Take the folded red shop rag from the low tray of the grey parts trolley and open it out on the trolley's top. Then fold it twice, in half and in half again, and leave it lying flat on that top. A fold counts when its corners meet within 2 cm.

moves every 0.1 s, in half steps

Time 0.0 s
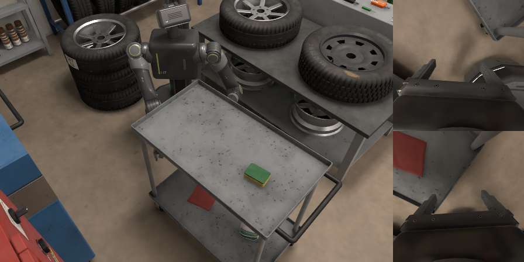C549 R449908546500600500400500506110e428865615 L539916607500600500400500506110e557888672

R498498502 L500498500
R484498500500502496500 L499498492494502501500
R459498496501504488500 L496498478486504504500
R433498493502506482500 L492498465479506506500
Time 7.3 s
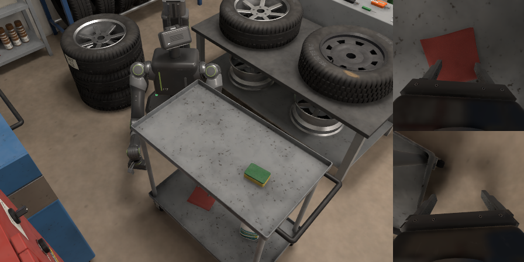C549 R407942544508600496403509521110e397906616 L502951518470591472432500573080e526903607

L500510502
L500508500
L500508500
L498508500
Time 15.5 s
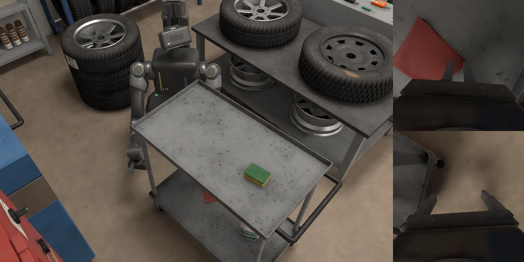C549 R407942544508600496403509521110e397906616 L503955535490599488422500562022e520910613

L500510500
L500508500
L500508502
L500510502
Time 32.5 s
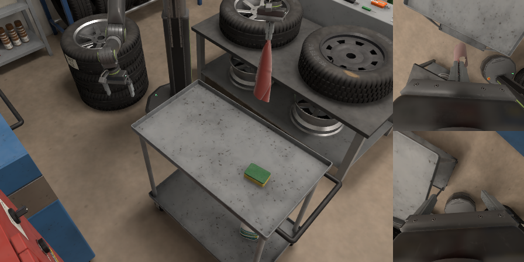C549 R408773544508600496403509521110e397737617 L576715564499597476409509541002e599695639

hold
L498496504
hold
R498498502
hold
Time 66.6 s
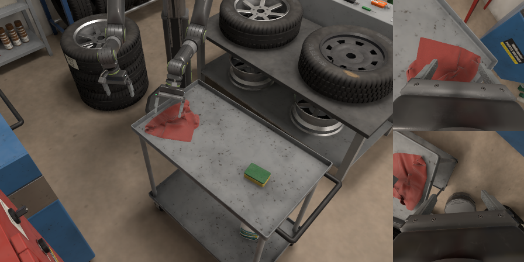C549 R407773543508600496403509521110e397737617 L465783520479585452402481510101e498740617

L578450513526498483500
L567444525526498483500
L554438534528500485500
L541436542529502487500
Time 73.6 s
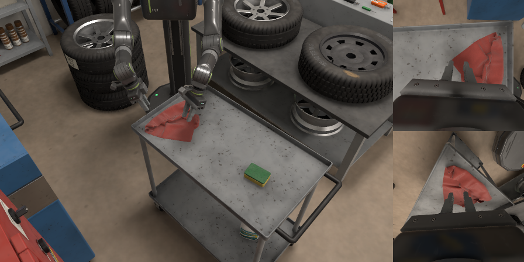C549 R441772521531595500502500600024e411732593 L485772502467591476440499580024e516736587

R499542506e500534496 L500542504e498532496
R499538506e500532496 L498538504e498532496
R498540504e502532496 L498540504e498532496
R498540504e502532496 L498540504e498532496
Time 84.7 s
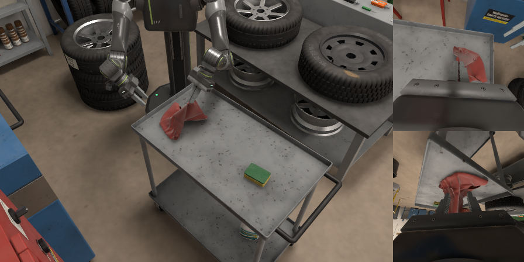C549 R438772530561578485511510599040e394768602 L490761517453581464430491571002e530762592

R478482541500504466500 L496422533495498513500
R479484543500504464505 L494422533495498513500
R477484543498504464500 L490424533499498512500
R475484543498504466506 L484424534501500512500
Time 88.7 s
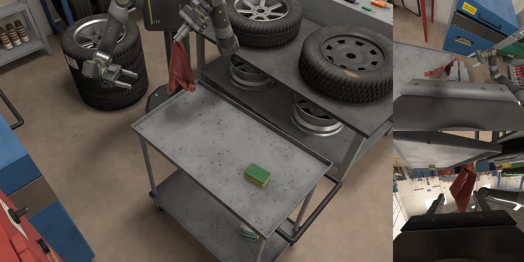C549 R423763555596518477524500597069e366787632 L477700544432565465435468569002e534732582

hold
hold
hold
hold
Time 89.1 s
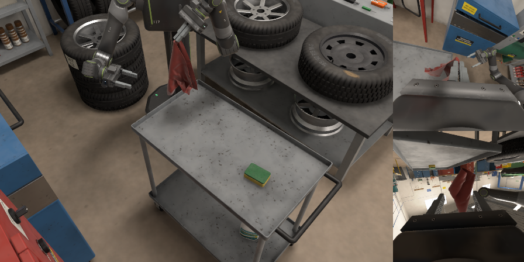C549 R423763555596518477524500597069e366787632 L477700544432565465435468569002e534732582

hold
hold
hold
hold
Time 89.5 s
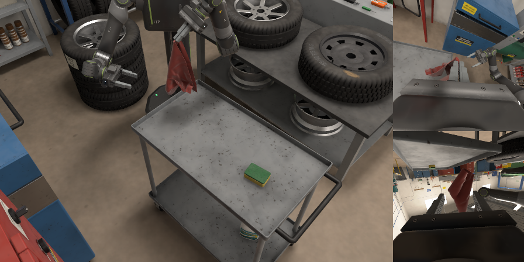C549 R423763555596518477524500597069e366787632 L477700544432565465435468569002e534732582

hold
hold
hold
hold
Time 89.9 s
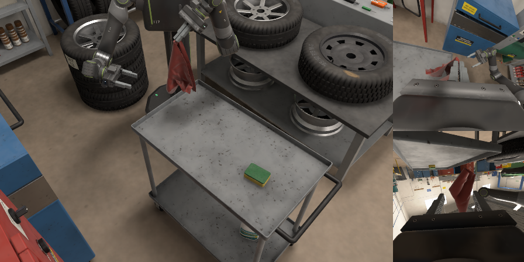C549 R423763555596518477524500597069e366787632 L477700544432565465435468569002e534732582

hold
hold
hold
hold
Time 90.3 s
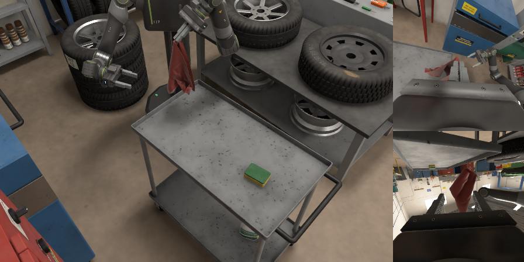C549 R423763555596518477524500597069e366787632 L477700544432565465435468569002e534732582

hold
hold
hold
hold
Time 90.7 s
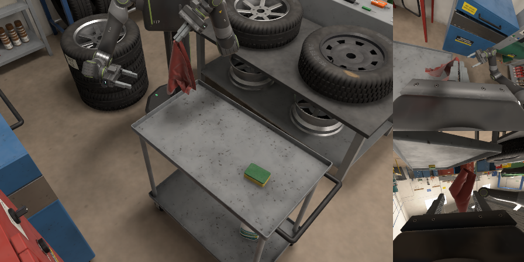C549 R423763555596518477524500597069e366787632 L477700544432565465435468569002e534732582

hold
hold
hold
hold
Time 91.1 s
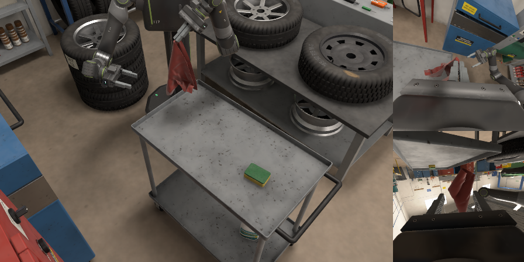C549 R423763555596518477524500597069e366787632 L477700544432565465435468569002e534732582

hold
hold
hold
hold
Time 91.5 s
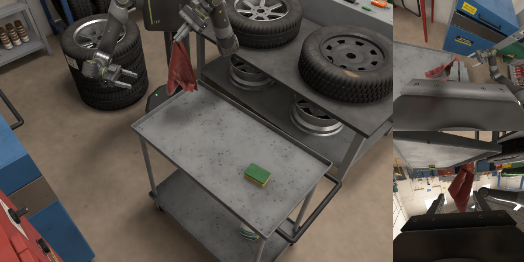C549 R423763555596518477524500597069e366787632 L477700544432565465435468569002e534732582

hold
hold
hold
hold
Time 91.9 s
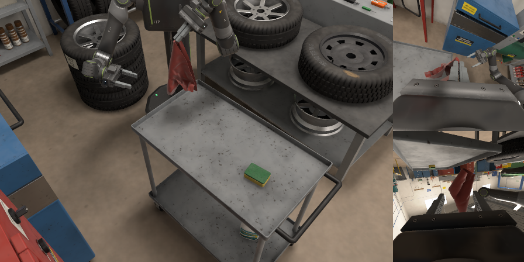C549 R423763555596518477524500597069e366787632 L477700544432565465435468569002e534732582

hold
hold
hold
hold
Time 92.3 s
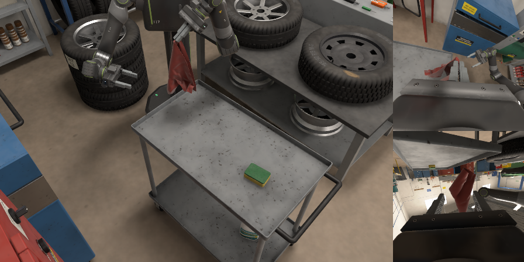C549 R423763555596518477524500597069e366787632 L477700544432565465435468569002e534732582

hold
hold
hold
hold
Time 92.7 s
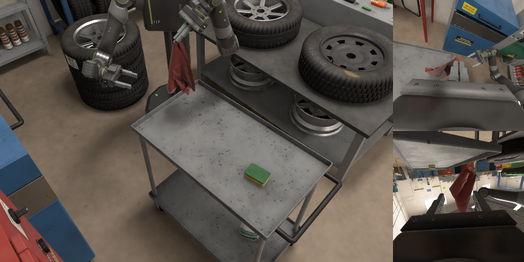C549 R423763555596518477524500597069e366787632 L477700544432565465435468569002e534732582

hold
hold
hold
hold
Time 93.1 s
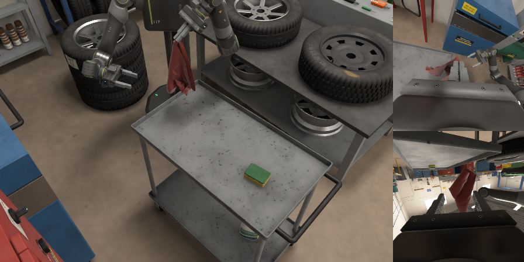C549 R423763555596518477524500597069e366787632 L477700544432565465435468569002e534732582

L502498504494506499500
L504498504487512495500
L504500502483516492500
L504500502479518490500
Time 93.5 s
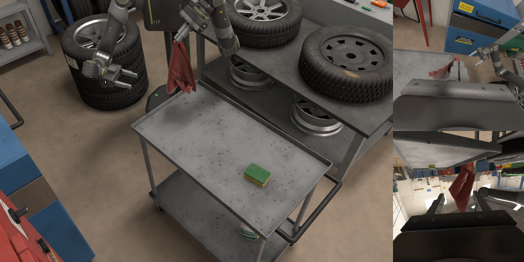C549 R423763555596518477524500597069e366787632 L478700544432564465440477576002e534732582

L504498504477520490500
L504498504477520490500
L506498501477520490500
L506498501477522490500
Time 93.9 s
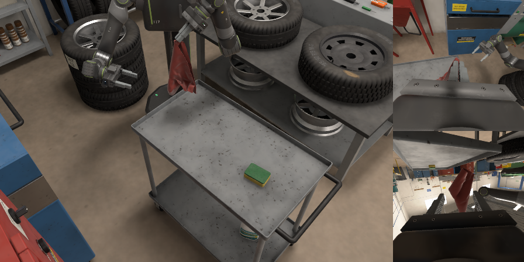C549 R423763555596518477524500597069e366787632 L479700544431563465453498588002e536733583

L504498504477522489500
L504498504477520489500
L504498504477520490500
L504498504477522490500
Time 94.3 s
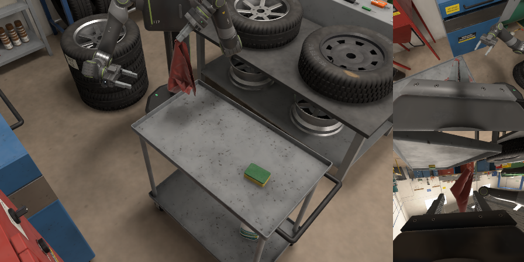C549 R423763555596518477524500597069e366787632 L480700544430562465469518593002e537733583

L504498504477522489500
L504498504477520489500
L504498504477520490500
L504498502477522489500
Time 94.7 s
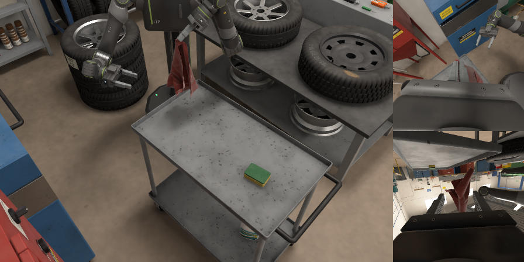C549 R423763555596518477524500597069e366787632 L481700544429562465487537592002e538733583

L504498502477520489500
L504498504477520489500
L504500504475520489500
L504500502477520489500
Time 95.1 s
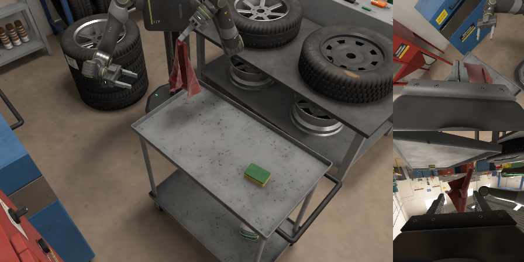C549 R423763555596518477524500597069e366787632 L481700544429562465505554584002e539733584

L504498502477520489500
L504498504477520489500
L504498504477520489500
L504498502477522489500
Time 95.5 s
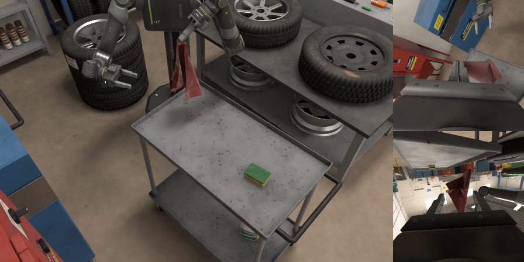C549 R423763555596518477524500597069e366787632 L482700544429562465523567571002e540733584

L504498502477520489500
L504498504477518489500
L502498504483516492500
L502500502487512493500
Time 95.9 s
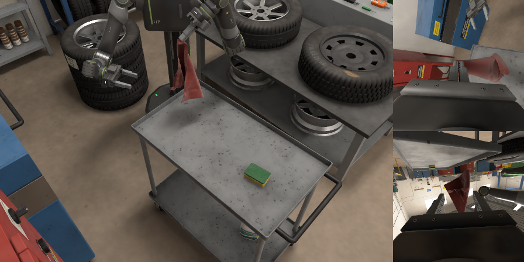C549 R423763555596518477524500597069e366787632 L483700544429562465537574556002e541733584

hold
L500498504
hold
hold
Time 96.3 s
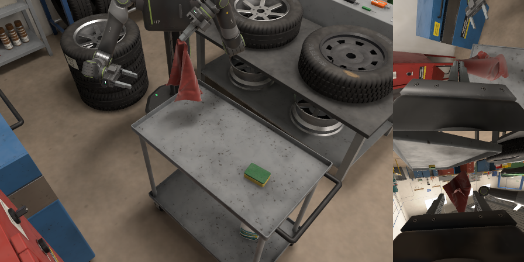C549 R423763555596518477524500597069e366787632 L483700544430562465539575554002e541733584

hold
hold
L502498500
hold
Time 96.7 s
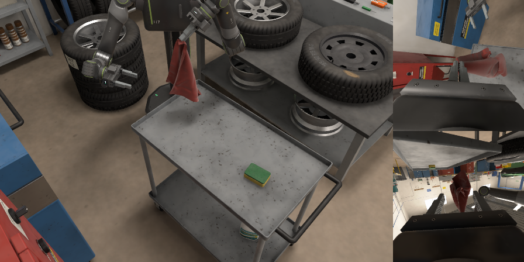C549 R423763555596518477524500597069e366787632 L483700543430562465538575554002e541733584

L502500502
hold
hold
hold
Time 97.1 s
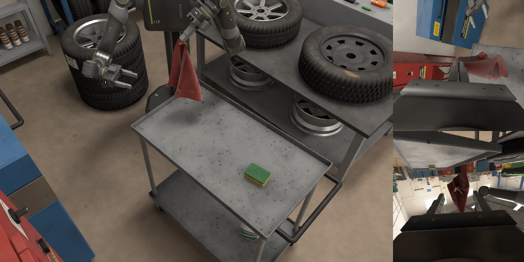C549 R423763555596518477524500597069e366787632 L483700543430562465538575554002e541733584

hold
hold
hold
hold
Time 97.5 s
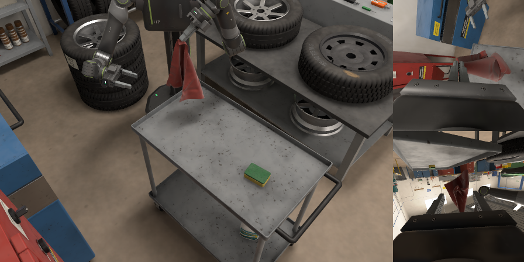C549 R423763555596518477524500597069e366787632 L483700543430562465538575554002e541733584

hold
hold
hold
hold
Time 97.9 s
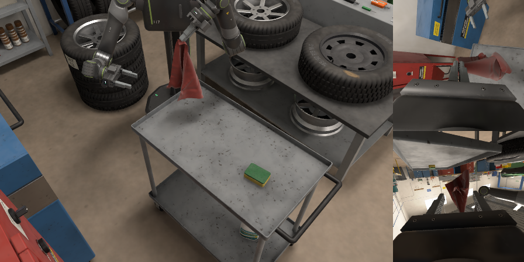C549 R423763555596518477524500597069e366787632 L483700543430562465538575554002e541733584

hold
hold
hold
hold
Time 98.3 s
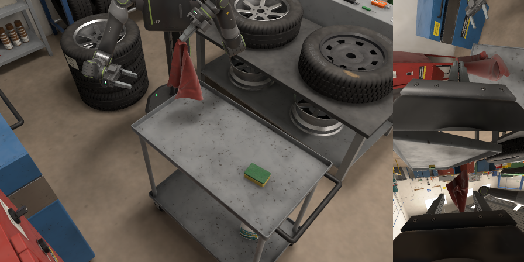C549 R423763555596518477524500597069e366787632 L483700543430562465538575554002e541733584

hold
hold
hold
hold
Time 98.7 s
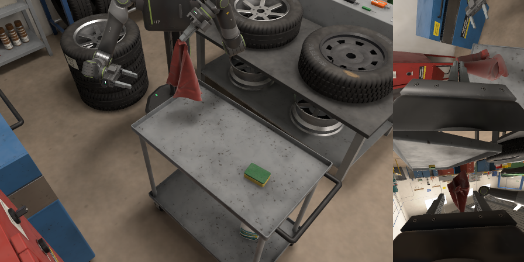C549 R423763555596518477524500597069e366787632 L483700543430562465538575554002e541733584

hold
hold
hold
hold
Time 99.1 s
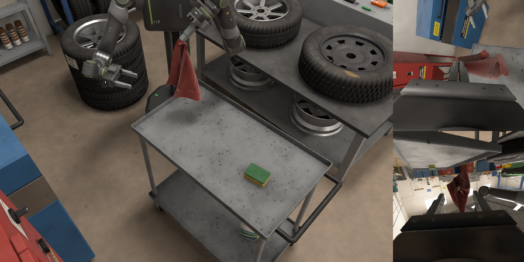C549 R423763555596518477524500597069e366787632 L483700543430562465538575554002e541733584

hold
hold
hold
hold
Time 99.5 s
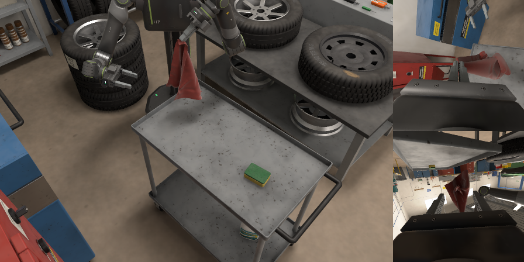C549 R423763555596518477524500597069e366787632 L483700543430562465538575554002e541733584

hold
hold
hold
hold
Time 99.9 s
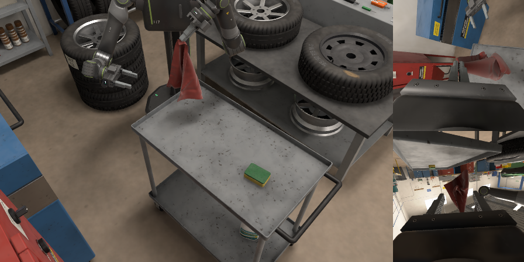C549 R423763555596518477524500597069e366787632 L483700543430562465538575554002e541733584

hold
hold
hold
hold
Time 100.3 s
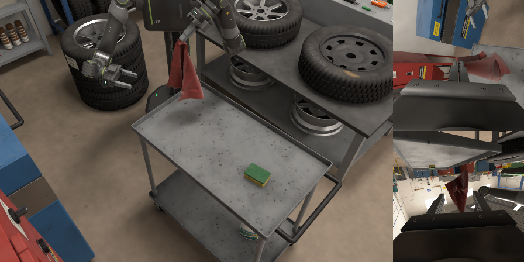C549 R423763555596518477524500597069e366787632 L483700543430562465538575554002e541733584

hold
hold
hold
hold
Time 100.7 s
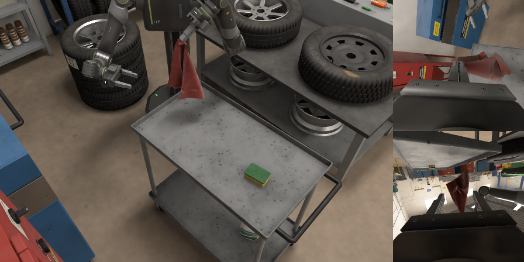C549 R423763555596518477524500597069e366787632 L483700543430562465538575554002e541733584

hold
hold
hold
hold
